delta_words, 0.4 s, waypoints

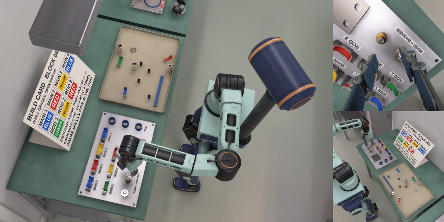R -9 1531 433, 0 100 0, 71 0 -70, 45. Base. Camera 1641, 9 90 42, 100 -10 0

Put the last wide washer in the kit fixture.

R left 1 up 1 away 145 cw 6 B500500500
